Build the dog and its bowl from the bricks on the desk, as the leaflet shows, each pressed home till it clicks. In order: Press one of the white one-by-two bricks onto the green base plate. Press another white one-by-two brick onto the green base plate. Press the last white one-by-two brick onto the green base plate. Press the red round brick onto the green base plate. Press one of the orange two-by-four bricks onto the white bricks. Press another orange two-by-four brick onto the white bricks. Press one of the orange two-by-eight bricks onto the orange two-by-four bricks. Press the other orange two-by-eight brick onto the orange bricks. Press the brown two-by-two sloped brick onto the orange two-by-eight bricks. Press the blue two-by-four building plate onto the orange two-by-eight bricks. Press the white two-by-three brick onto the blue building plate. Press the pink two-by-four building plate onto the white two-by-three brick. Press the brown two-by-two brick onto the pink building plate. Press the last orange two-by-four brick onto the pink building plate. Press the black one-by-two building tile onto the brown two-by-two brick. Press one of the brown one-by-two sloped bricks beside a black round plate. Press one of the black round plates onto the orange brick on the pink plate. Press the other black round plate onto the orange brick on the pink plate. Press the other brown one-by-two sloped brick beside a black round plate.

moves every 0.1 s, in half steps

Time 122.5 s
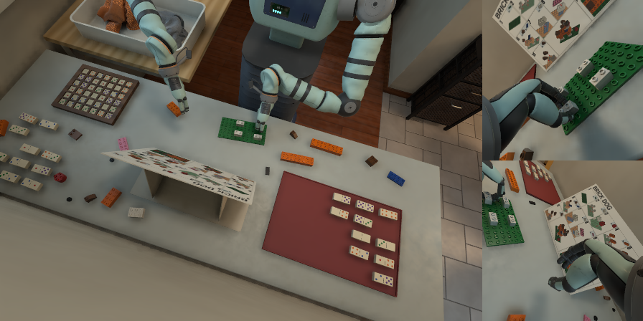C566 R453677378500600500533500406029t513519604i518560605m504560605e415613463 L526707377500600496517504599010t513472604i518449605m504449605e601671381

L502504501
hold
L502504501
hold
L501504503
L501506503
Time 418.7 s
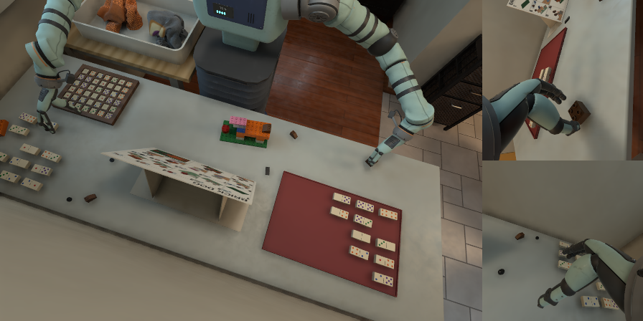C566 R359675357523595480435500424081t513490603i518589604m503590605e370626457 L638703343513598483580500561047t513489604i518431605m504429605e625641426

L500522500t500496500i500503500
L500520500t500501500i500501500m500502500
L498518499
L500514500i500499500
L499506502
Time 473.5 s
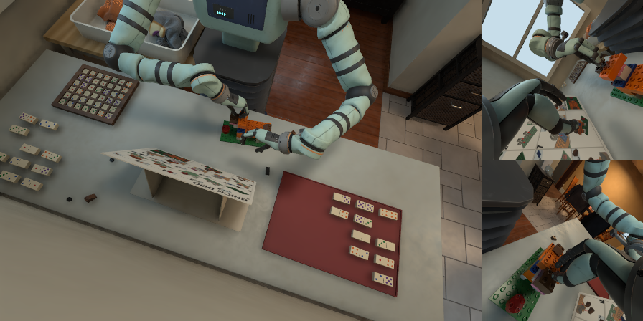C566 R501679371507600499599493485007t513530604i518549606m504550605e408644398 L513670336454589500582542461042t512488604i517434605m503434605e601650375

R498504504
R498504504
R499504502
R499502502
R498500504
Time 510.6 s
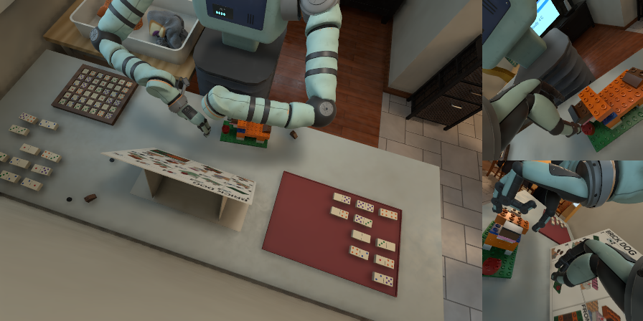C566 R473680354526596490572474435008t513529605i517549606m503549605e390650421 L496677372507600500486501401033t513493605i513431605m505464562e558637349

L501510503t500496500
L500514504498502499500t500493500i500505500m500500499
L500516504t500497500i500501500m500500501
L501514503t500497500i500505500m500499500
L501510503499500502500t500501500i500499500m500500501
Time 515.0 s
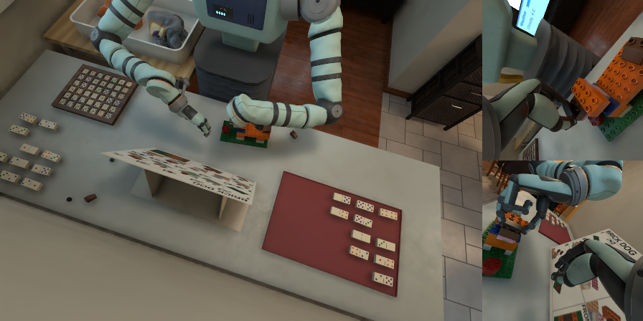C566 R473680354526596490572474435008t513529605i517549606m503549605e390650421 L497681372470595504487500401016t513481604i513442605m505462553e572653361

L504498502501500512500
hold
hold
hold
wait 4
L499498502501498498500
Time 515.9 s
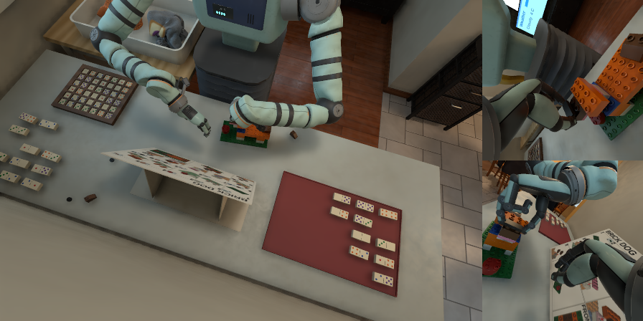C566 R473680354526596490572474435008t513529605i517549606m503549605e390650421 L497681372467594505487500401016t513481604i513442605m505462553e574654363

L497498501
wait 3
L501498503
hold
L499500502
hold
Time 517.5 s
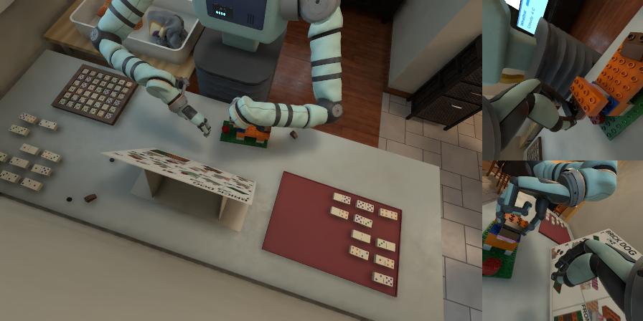C566 R473680354526596490572474435008t513529605i517549606m503549605e390650421 L497682372468594505488501401016t512481604i513442605m505462553e574655363

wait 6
Lt500489498i501511498
L500496500t500496499i500504499
Lt500501500i500499500
L501496503
L501494503t500502500i500499500
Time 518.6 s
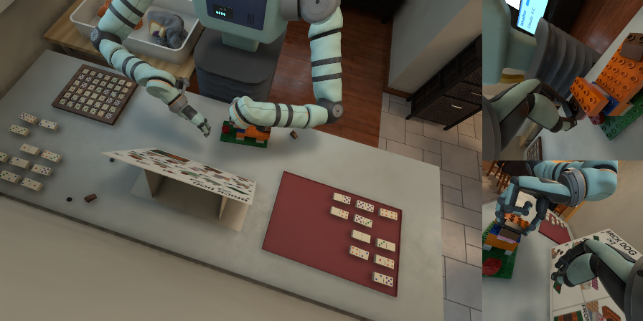C566 R473680354526596490572474435008t513529605i517549606m503549605e390650421 L497682372468595505488501401019t512482604i512440605m505462553e574654363

Lt500502500i500498500
Lt500504500i500496500
hold
Lm500501504
Lm500500505
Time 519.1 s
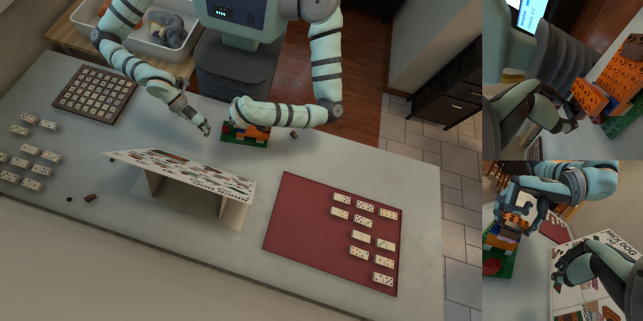C566 R473680354526596490572474435008t513529605i517549606m503549605e390650421 L497681372468594505488501401024t512486604i512436605m505463554e574654362

Rt500498500i500502500m500503500 L501496503t501500500m500500505
Rt500493500i500508500m500508500 L503486503t501500500m500500505
Rt500490500i500511500m500511500 L505474502500498500500i500499500m500500504
L516462499500496500500m500500503
L527456495500492500500m500500502
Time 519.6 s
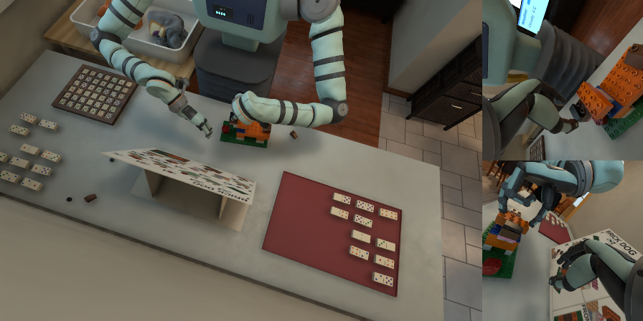C566 R473680354526596490572474435028t512519605i517560606m503560605e390650421 L499675371467594504490501400025t513486604i512435605m505463561e576651361

L532472493501482498500
L535492490501474498500
L537502486500470500500e548510531
L535502485500470500500
L534504487500470500500
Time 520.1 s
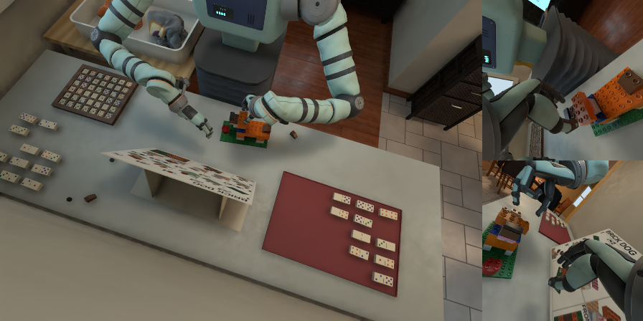C566 R473680354526596490572474435030t512518605i517561606m503561605e390650421 L509674367468595496516501401025t513486604i512435605m505463562e588650366

L534504487500468500500
L534502487500468500500
L534502487500470500500
L534502487500470500500
R501496503 L533502486498468499500e533506539
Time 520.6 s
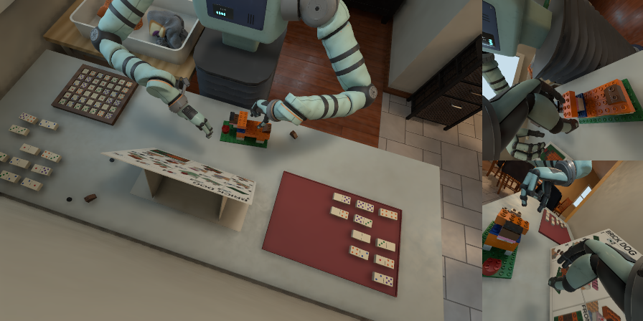C566 R473680354526596490572474435030t512518605i517561606m503561605e390650421 L519675363470595486545501411025t513486604i512435605m505463562e601650376

R506494507500496500500 L533504486498468499500
R509490513500490500500 L534504487500470500500
R519484526500482500500 L534502487500470500500
R530478536500476500500 L534502487500468500500
R537476539500472500500 L534504487500468500500
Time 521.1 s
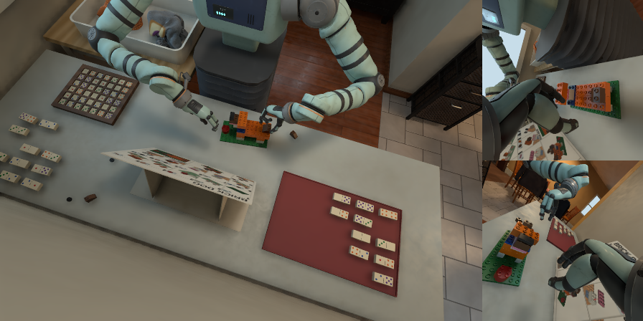C566 R478677360527596493581474447030t512518605i517561606m503561605e390647418 L528677358476595478570501428025t513486604i512435605m505463562e610651388

R540478538501470503500 L533504486501470498500
R544484529501474512500 L528504491501470498500e515506540
R545494521503478521500 L525506498503470499500
R546500519504480526500 L523510504506470501500
R546502519502480525500 L519512506506470501500
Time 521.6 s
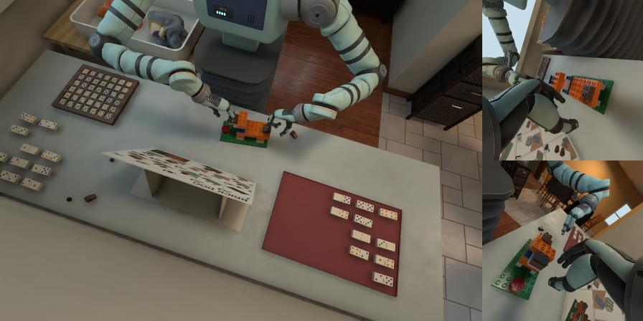C566 R490675367511599500594489467030t512518605i517561606m503561605e397642405 L536679357483596476587503451025t513486604i512435605m505463562e615651399

R547500517502480525500 L516512507506470501500
R546500519502482525500 L516512509506470501500
R543500517502484525500 L516512507506470501500
R539500516503484523500 L516512507508468502500e501512542
R530498511501488516500 L516512507508470502500
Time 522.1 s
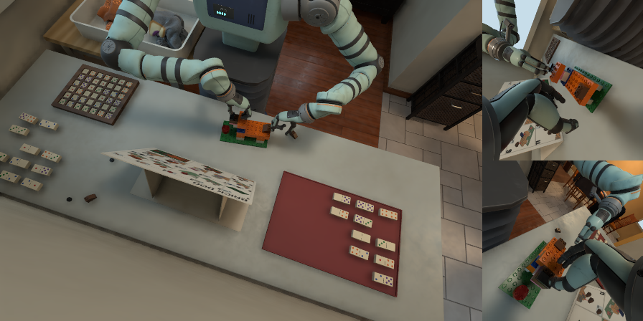C566 R502676370488599503598512482030t512518605i517561606m503561605e412634390 L541684358488597479598507479025t513486604i512435605m505463562e617653411

R518498508500492509500 L516512507506470501500
L516512509507470499500
L514512508508470502500
L516512507508470502500e492512541
L516512507506470501500
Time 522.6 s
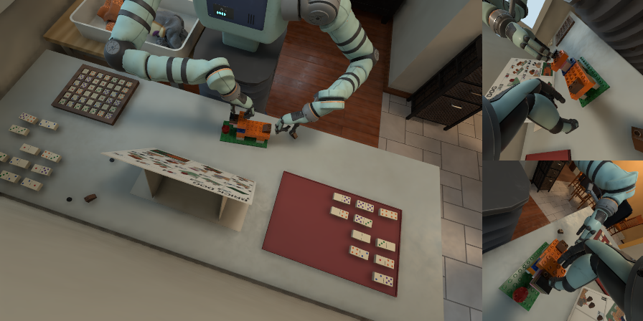C566 R503676371486599502598514485030t512518605i517561606m503561605e416632387 L546688360493598484599509508025t513486604i512435605m505463562e616656422

L516512507507470499500
L519512506507470499500
L519510506506470501500
L516510507508470502500
L516512507508470502500e482512536
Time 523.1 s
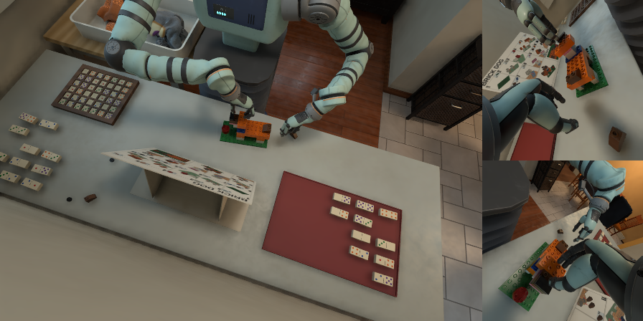C566 R503676371486599502598514485030t512518605i517561606m503561605e416632387 L551692361496599490593508537025t513486604i512435605m505463562e615657432

L516512507506470501500
L516512507507470499500
L516512507507470499500
L518512508506470501500
L519512511506472501500
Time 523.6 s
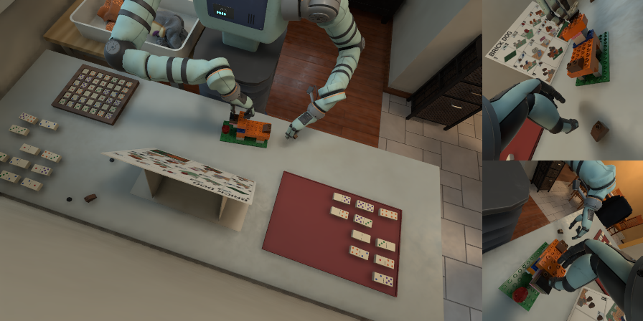C566 R503676371486599503598514485030t512518605i517561606m503561605e416632387 L556696363497600496578505562025t513486604i512435605m505463562e610659441

L523518526504480500500
L526522540503490499500e482490560
L521518540
L514510528500498500500
L505504513
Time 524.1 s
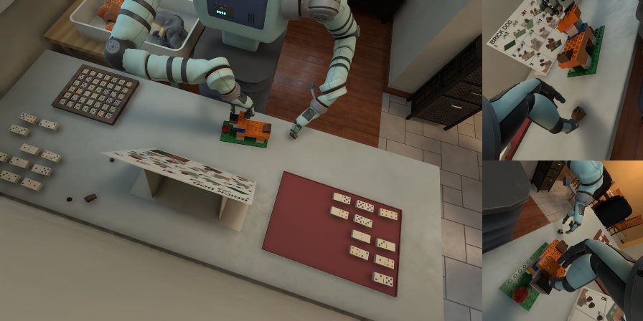C566 R503676371486599502598514485030t512518605i517561606m503561605e416632388 L562701371497600498573504568025t513486604i512435605m505463562e606657454

R499498502 L500500504
hold
hold
hold
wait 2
L497496503
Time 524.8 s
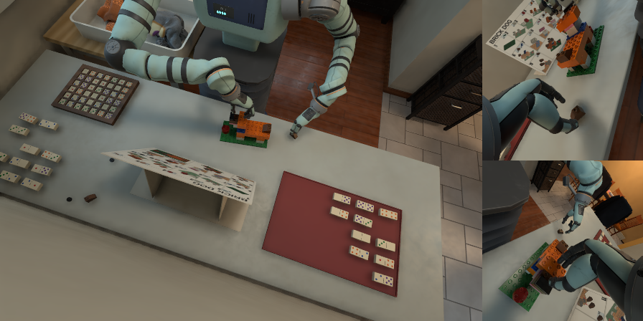C566 R503676371486599502598514485030t512518605i517561606m503561605e416632388 L562701371497600498573504568025t513486604i512435605m505463562e606657455

hold
hold
hold
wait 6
R497504503499498502500
R495508502
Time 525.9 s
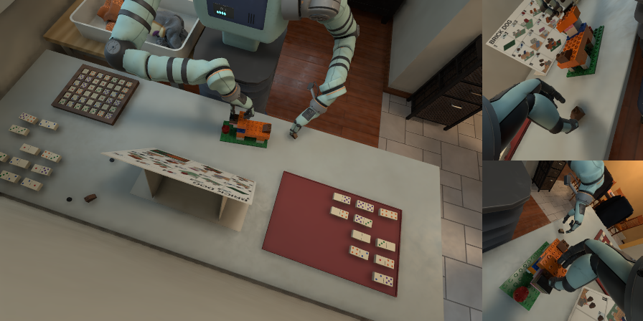C566 R503677371485599502598515486030t512518605i517561606m503561605e416632388 L562701371497600498573504568025t513486604i512435605m505463562e606657455

R497506503
R498506504
R498504504
R499502502
R499502502
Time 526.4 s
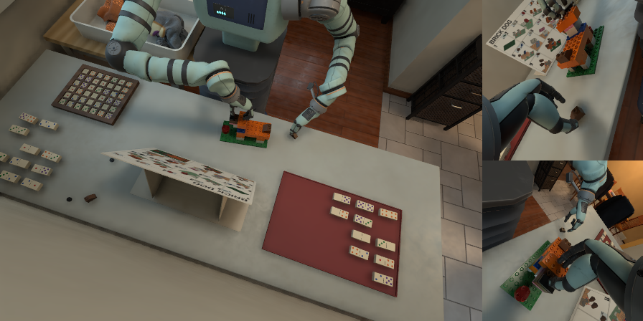C566 R503679371485599502598515486030t512518605i517561606m503561605e416633388 L562701371497600498573504568025t513486604i512435605m505463562e606657455

R499502502
R499502502499500497500
R497502501500500496500
R497502503500500496500
R497504503499500497500
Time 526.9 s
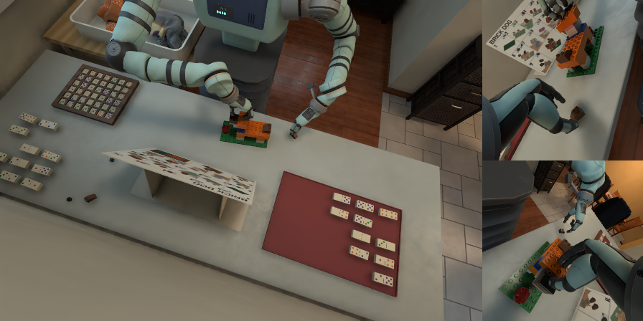C566 R503680371488599502598512486029t512518605i517560605m503561605e415635389 L562701371497600498573504568025t513486604i512435605m505463562e606657455

R497506501499500497500
R497506501499500497500i501501500
R497508503499500497500i501502500
R497510503499500497500
R497510503500500496500
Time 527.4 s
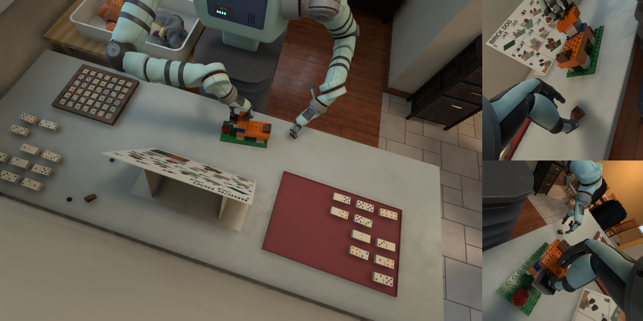C566 R503680371492600501599508485029t513518605i518559605m503560605e414637391 L562701371497600498573504568025t513486604i512435605m505463562e606657455

R495510502500500496500i500503501
R495512502499500497500i500504501
R497514503499500497500
R497514503499500497500t500500499m500500501
R497516503499500497500i500505501
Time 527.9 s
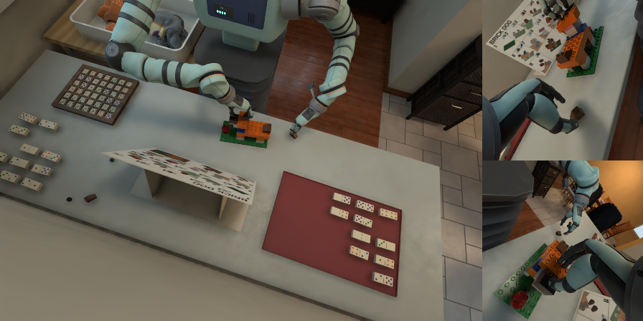C566 R503680371496600501599504485030t512518604i518559605m503560605e412639393 L562701372497600498573504568025t513486604i512435605m505463562e606657455

hold
R497518503m501501501
hold
R500498500500500500500t501501501i501506502
R497498501t501501501
hold
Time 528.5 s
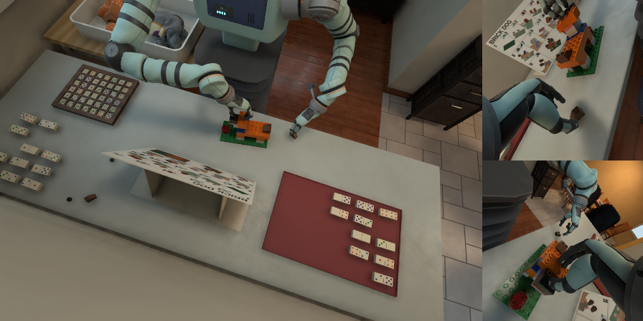C566 R503680371497600501599503485031t513518604i518563606m504561606e411639393 L562701371497600498573504568025t513486604i512435605m505463562e606657455

Ri500501500m499500500
hold
Ri500499499
L499498502t500499500i500501500
R497492503 L498508499t500495500i500505500
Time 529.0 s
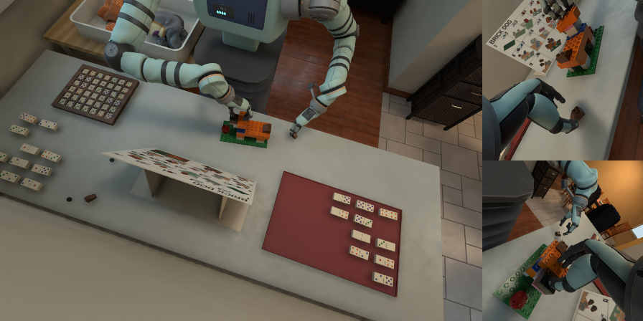C566 R502680371497600501599503485031t513518604i518562605m503561606e411639393 L562701371497600498573504568024t513486604i512435605m505463562e606657455

R494482504499500502500i500498500 L495520496
R476474504499506502500 L495528496t500498500i500501500
R449474505500514500500 L496530498t500494499i501505499m500500499
R424480507501522498500 L497520501t500499500i500502500m500500501
R408488509500528500500 Lt500497500i500504500m500501500
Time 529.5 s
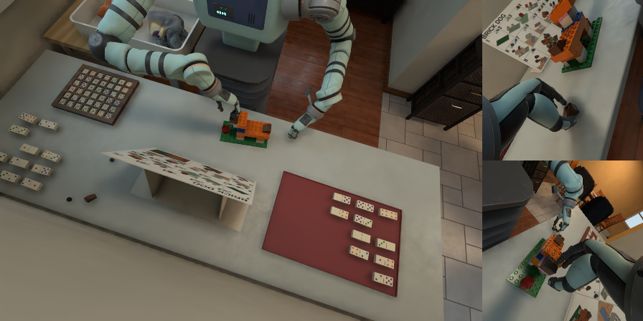C566 R490675372497600501596503472030t513518604i518561605m503561606e401635397 L561708370497600498573504568015t513480604i513441605m505463562e603659454

R401494510500528500500 Lt500502501i500498501m500500501
R401494510502528501500 L501498503t500501500i500499500
R402494508502530501500e431482574
R403494506502530501500
R403494506499528502500
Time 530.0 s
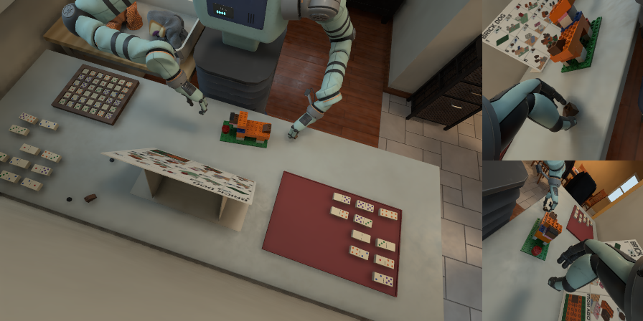C566 R462673374498600502585503447030t513518604i518561605m503561606e381630417 L561709370497600498573504568017t513481604i513440605m505463563e603659454

R404494507499528502500
R406498503502530501500
R404502498500530500500
R408508484498530499500
R412516471498532499500
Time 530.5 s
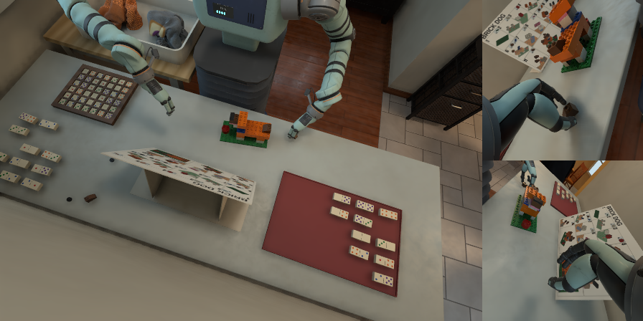C566 R437675372499600502566502425030t513518604i518561605m503561606e370620438 L561708370497600498573504568017t513481604i513440605m505463563e603659454

R414520463497532501500
R414522461497532501500
R416524462496534500500
R418524463496534500500
R418522463496532498500
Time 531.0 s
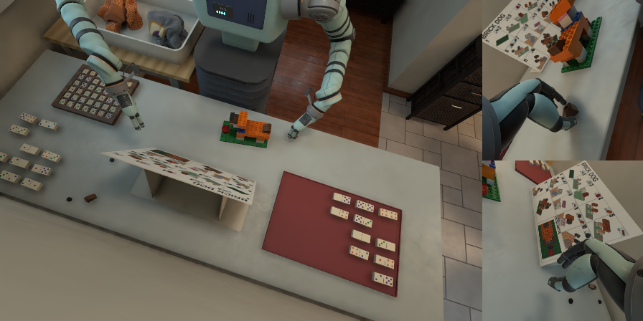C566 R413682362500600500540500408030t513518604i518561605m503561606e369620444 L561709370497600498573504568017t513481604i513440605m505463563e603659454

R418522463496532498500
R418522463496534500500
R417524460497532501500
R429532452497524501500
R446542445497514501500
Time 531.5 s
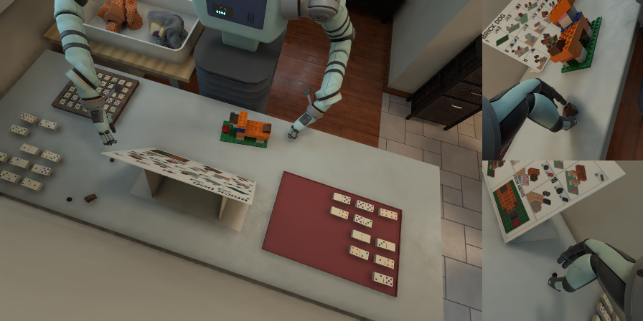C566 R391690350501600498515498401030t513518604i518561605m503561606e370624443 L561708370497600498573504568017t513481604i513440605m505463563e603659454

R460546438
R469548438499502502500
R479538451
R488522468
R497510483
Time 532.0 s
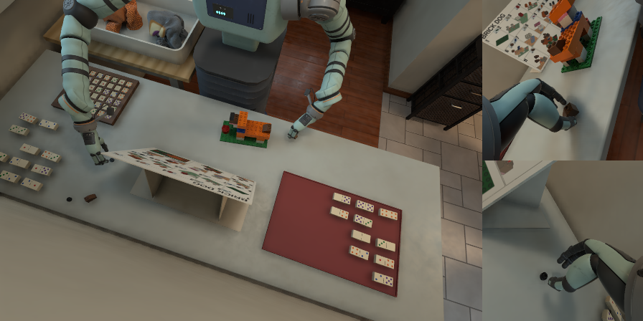C566 R384701337501600498513498401030t513518604i518561605m503561606e376633430 L561708370497600498573503568017t513481604i513440605m505463563e603659454

hold
hold
hold
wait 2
L503498499
R504496502
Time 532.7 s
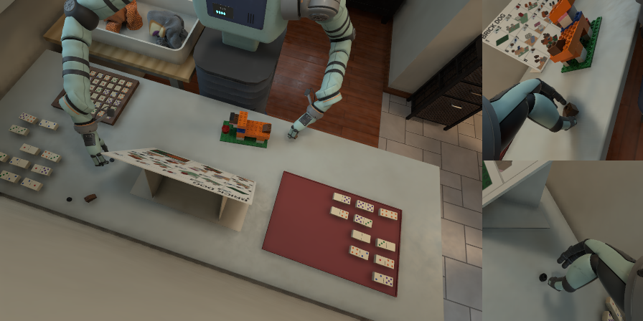C566 R384701337500600497513497401030t513518604i518561605m503561606e377634429 L561709370497600498573503568017t513481604i513440605m505463563e603659454

hold
R502498501
hold
Lt500497500i500503500
Lt500495500i500504500
Li500504500
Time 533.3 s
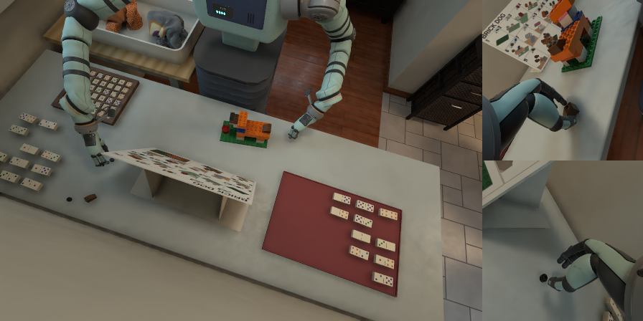C566 R384701336500600497513497401030t513518604i518561605m503561606e377634429 L561709370497600498573503568015t513480604i513441605m505463563e603659454

Lt500496500i500504500
Lt500497500i500504500
Lt500497500i500504500
Lt500497500i500504500
Lt499496500i500505500
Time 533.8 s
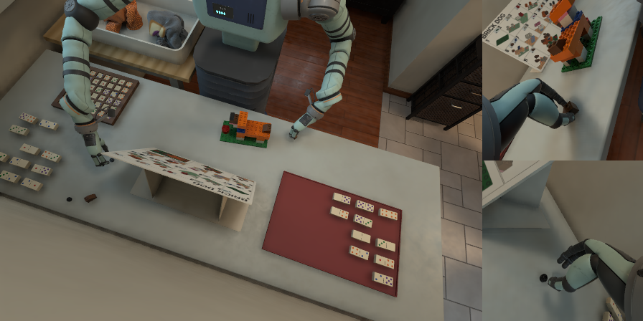C566 R384701336500600497513497401030t513518604i518561605m503561606e377634429 L561709370497600498573504568006t513474604i513448606m505463563e603659454

Lt499500500i500501500
Lt500494498i501507498m500500498
Lt501488496i502512495m500500497
Lt502484494i503515494
Lt502485495m500500497
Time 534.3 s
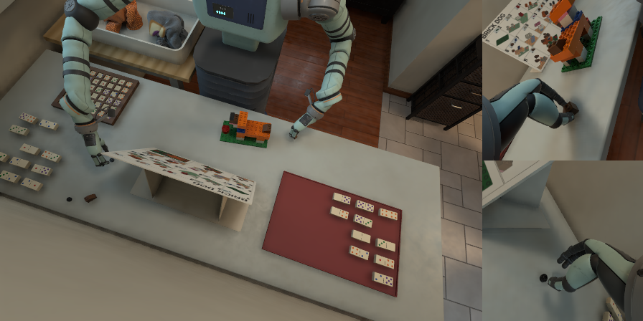C566 R384701336500600497513497401030t513518604i518561605m503561606e377634429 L561709370497600498573503568004t513473604i513450605m505463560e603659454

Rt500499500 Lt502484495i502515495
Rt500495501i499506501m500495497 Lm500500497
Rt500486501i498516501m501482485
Rt500478500i496523499m501478472
Rt500477498i496521497m501483466 Lt502485495i503515494m500500497
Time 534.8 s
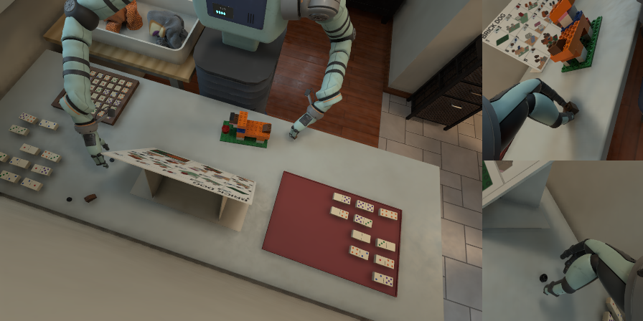C566 R384701336500600497513497401046t513502606i515580606m504540584e377634429 L561709370497600498573504568003t513472604i513450605m506463557e603659454

Ri497513497m501492476
Rm501498487
Rt500496499m501499495 Lm500499498
Rm500500496
Rm500501497
hold
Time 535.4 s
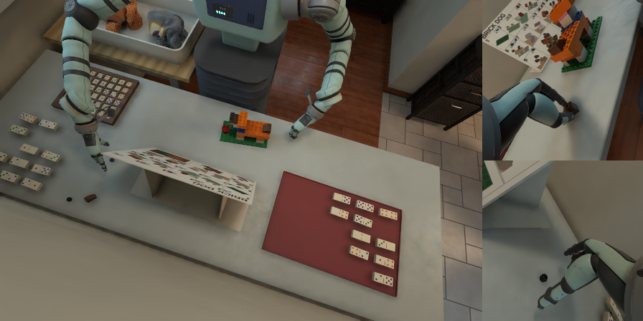C566 R384701336500600497513497401061t513489603i513589604m505537563e377634429 L561709370497600498573503568004t513472604i514450605m506462553e603659454

hold
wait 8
Lt503485495
hold
hold
hold
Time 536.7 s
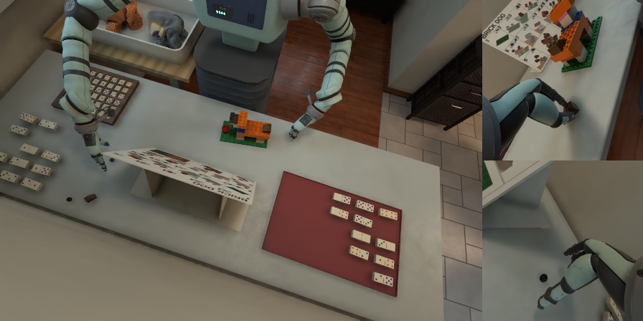C566 R384701336500600497513497401061t513489603i513589604m505537562e377634429 L561709370497600498573504568004t514472604i514450605m506462553e603659454

hold
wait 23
Rt500506502i500489502 L500486500
Rt500511502i500483502 L497474497500502500500
R501500503t500511501i500484501 L490462482500508500500e519500469
R501502503t500512500i500488500 L480452467500516500500
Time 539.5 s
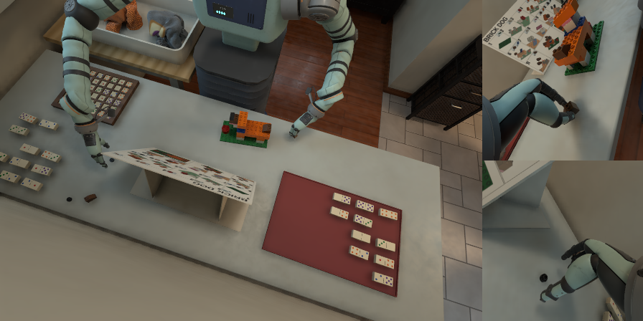C566 R384701337500600497513497401047t513497605i513576606m505537562e377634429 L560705369497600498574503567004t514472604i514450605m506462553e606659450

R500502500t500509500i500489500 L471454454500524500500
R502504501t500510500i500488500 L464460444500530500500
R502512505498502499500t500510500i500488500 L461462441499532502500e522502385
R500522509498504499500t500509500i500494500 L463460441499532502500t503485494
R499528506498506499500t500509500i500496500 L461460445499532502500
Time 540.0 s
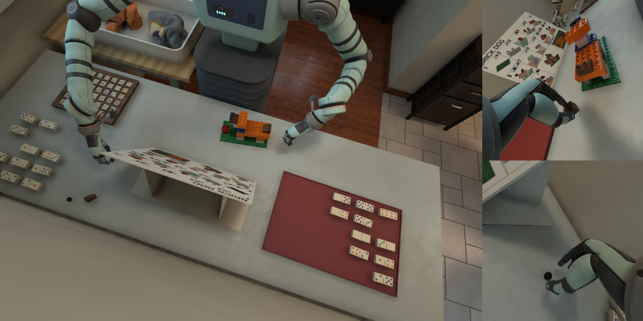C566 R384705337501600497512497401021t513513605i513557606m505537562e378636430 L550693353497600498590503544004t514472604i514450605m506462553e613659422

R500528504t500510500 L459462450500532504500e495492396
R501516503500504500500t500502499i500495499 L451472467500530509500
Rt500508498i501490497m500500498 L444480483502528514500
Rt500502500i500499500m500499500 L440484492503526517500
Rt500509499i500495499m500500499 L439486494503526517500
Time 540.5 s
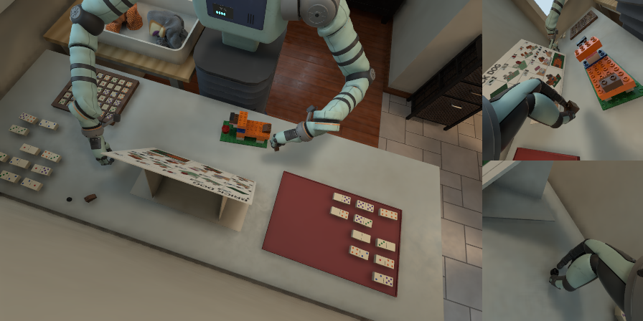C566 R384709337501600497508497400008t513523604i514550604m505537561e379638430 L535686345488599502598512517004t516472604i514450605m506462553e609659400

Rt501513497i501491497m500500497 L439488494503526517500e459518455
Rt499499500i499504501m500500501 L437488493502526519500
R501498503t499495501i499508502 L437488493502526519500t500485495
Rt499493501i498510502m500500502 L439488494505528518500
Rt500497501i500504501 L439488494505528518500
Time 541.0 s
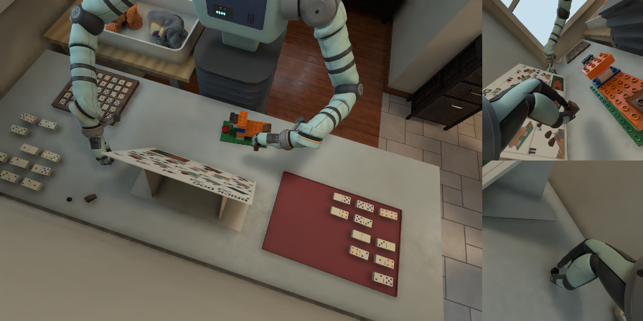C566 R384709338501600497509497400009t512524604i513554605m505536562e379638430 L518684343474596511596527492004t515472604i514450605m506462553e597662387

Ri500501500 L439486494502526519500
L441486495501524516500
Rt500501500 L447488496502522514500e443508465
L462490496501516512500
L477492498501510507500
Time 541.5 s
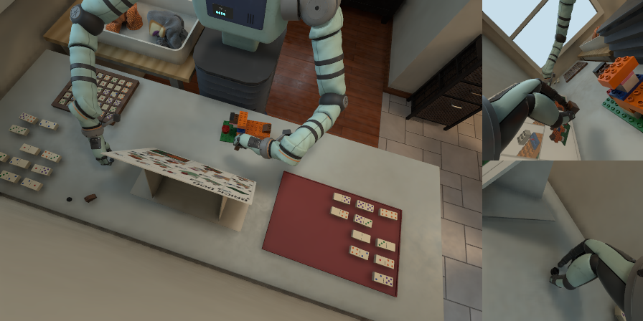C566 R384709338501600497509497400010t513523605i513555605m505537562e379638430 L502681341464591521587541473004t515472604i514450605m506462553e584664378

hold
L499498502
hold
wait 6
Rt500503500i500498500
Rt500505500i500495500
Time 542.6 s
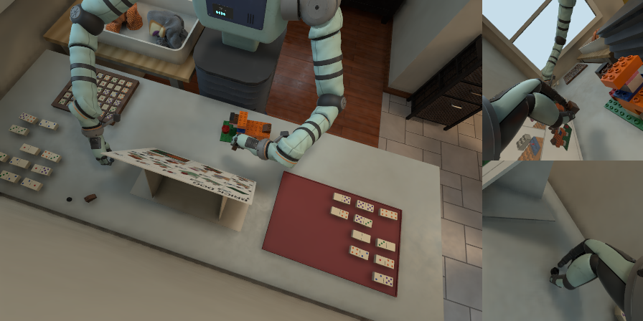C566 R384709338501600497509496400010t513524605i513555605m505537562e379638430 L501681341463590522586542471004t515472604i514450605m506462553e582664377

Rt500505500i500495500
Rt500505500i500494500
Ri500497500
Rt501503499i501496499m500500499
Rm500500498 Lt500485495
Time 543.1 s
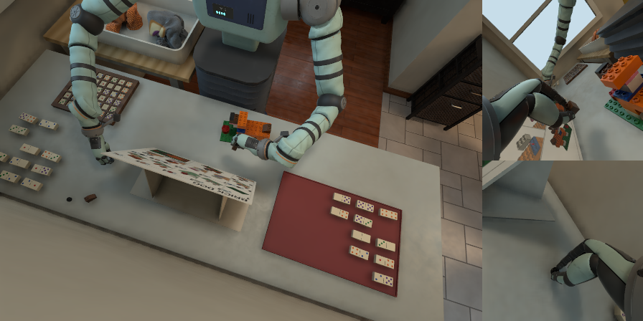C566 R384709338501600496509496400002t513529605i513550606m505537562e379638430 L501681341463590522586542471004t515472604i514450605m506462553e582664377

Rt500506498i501494498m500500497
Rt500505499
hold
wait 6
R501496503
R501494503i500497499m500500499
